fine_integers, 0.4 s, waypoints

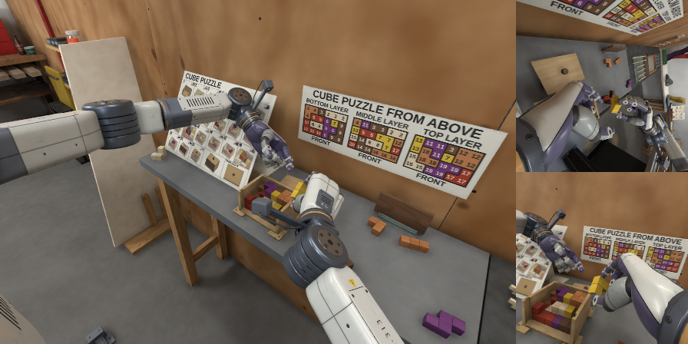R 598 -13 141, 48 59 -65, 81 -3 58, 22, tips 15 21 125, 15 71 126, 7 44 66, -10 41 58, -22 41 53. L 634 79 165, -67 -74 -10, -60 45 67, 35, tips 15 -12 125, 15 -82 126, 6 -44 74, -10 -40 66, -21 -39 59. Camera 198 -224 516, 62 53 -59, 65 -76 0
59831,-1261,14082,-18167,-21848,-13142,2198,1509,2071,12453,1524,7122,12595,662,4415,6551,-959,4121,5847,-2155,4120,5260,63424,7857,16526,11804,-11843,780,3541,1500,-1224,12462,1464,-8157,12574,607,-4372,7403,-990,-4019,6584,-2095,-3939,5939

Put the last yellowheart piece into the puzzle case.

58052,3696,16106,-15778,-21126,-16113,692,1611,2838,12357,1602,6367,12474,658,4412,6591,-974,4064,5899,-2128,4122,5247,63425,7882,16521,11799,-11843,780,3526,1505,-1231,12464,1467,-8161,12572,612,-4369,7424,-996,-4031,6589,-2101,-3939,5938
